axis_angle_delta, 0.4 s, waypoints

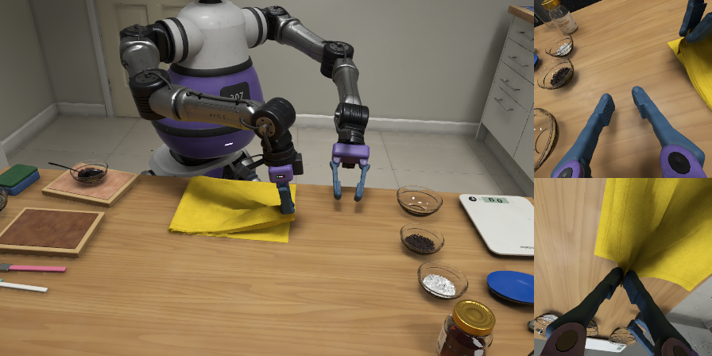R 686 -257 808, 11 13 -99, -73 68 0, 3. L 729 -99 797, 54 -62 -57, -75 -66 -1, 30. Camera 1231 -802 1356, -64 56 -53, 65 76 2

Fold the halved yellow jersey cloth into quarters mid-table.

right position: 0.4 -0.4 -1.2; rotation: 0.62 -0.78 0.00 1.8; gripper: 0.0
